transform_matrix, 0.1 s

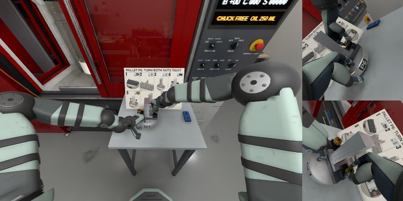R 550 -22 997, 0 -1 -100, 90 43 -1, 8, tips 13 25 104, 13 55 105, 6 36 56, -9 34 51. L 478 54 950, 12 -17 -98, -87 45 -19, 26, tips 13 -13 104, 12 -66 106, 5 -37 62, -8 -34 55. Base. Head 0 43. Camera 133 1 1480, 73 0 -69, 0 -100 0
right matrix: -0.434 0.901 -0.003 0.550 0.901 0.434 -0.010 -0.022 -0.008 -0.007 -1.000 0.997; gripper: 0.008; thumb: 0.013 0.025 0.104; index: 0.013 0.055 0.105; middle: 0.006 0.036 0.056; ring: -0.009 0.034 0.051
left matrix: -0.477 -0.871 0.121 0.478 -0.874 0.455 -0.172 0.054 0.094 -0.188 -0.978 0.950; gripper: 0.026; thumb: 0.013 -0.013 0.104; index: 0.012 -0.066 0.106; middle: 0.005 -0.037 0.062; ring: -0.008 -0.034 0.055
base: 0.000 0.000 0.000
head: 0.001 0.758

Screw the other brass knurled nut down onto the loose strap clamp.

right matrix: -0.334 0.943 0.001 0.553 0.943 0.334 -0.011 -0.023 -0.011 -0.003 -1.000 0.997; gripper: 0.000; thumb: 0.018 0.059 0.086; index: 0.020 0.020 0.086; middle: 0.006 0.036 0.055; ring: -0.009 0.034 0.049
left matrix: -0.475 -0.876 0.080 0.474 -0.875 0.462 -0.143 0.057 0.089 -0.138 -0.986 0.934; gripper: 0.011; index: 0.013 -0.056 0.105
head: -0.001 0.757
